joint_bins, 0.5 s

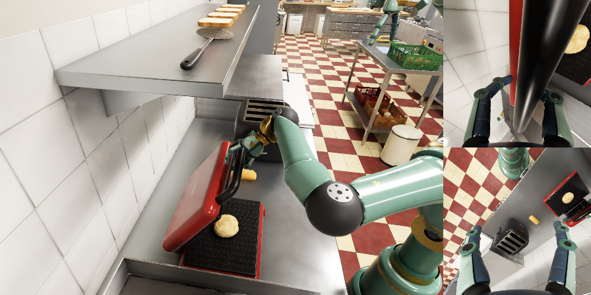R joints 138 6 -85 65 132 -115 -19, 302 34 1471, 0 0 -100, 0 100 0, 83, tips 0 -50 96, 0 49 97. L joints 61 77 -57 113 -140 98 -103, 389 422 1196, 34 62 -71, -51 -51 -69, 12, tips 0 13 97, 0 -10 97. Torso joints 555. Camera -22 748 1609, 67 -48 -57, -58 -82 1

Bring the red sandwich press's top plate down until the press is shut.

128 128 128 128 128 128 128 255 128 128 128 128 128 128 95 138 115 172 152 122 177 24 128 127 127 128 128 128 128
